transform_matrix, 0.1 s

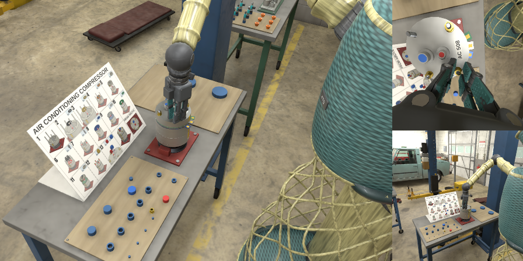R 613 -140 195, 1 1 -100, -67 75 1, 17. Camera 567 762 991, -2 -72 -69, -100 -4 7
matrix: -0.746 -0.666 0.006 0.613 -0.666 0.746 0.013 -0.140 -0.014 0.006 -1.000 0.195; gripper: 0.017

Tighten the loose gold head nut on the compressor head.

matrix: -0.713 -0.701 0.004 0.612 -0.701 0.713 0.014 -0.139 -0.013 0.007 -1.000 0.195
